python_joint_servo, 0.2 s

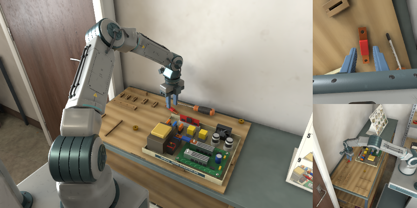R joints -32 57 -40 84 42 55 88, 648 81 45, 0 0 -100, 95 -31 0, 32. Torso joints 555. Base. Camera -158 -390 702, 67 47 -57, 56 -83 -2
arm.servo_j([-0.566, 0.995, -0.704, 1.464, 0.726, 0.957, 1.543])
arm.gripper.move(0.032)
torso.move(0.555)
base.move(0.000, 0.000, 0.000)

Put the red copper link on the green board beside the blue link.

arm.servo_j([-0.560, 1.002, -0.695, 1.465, 0.727, 0.945, 1.524])
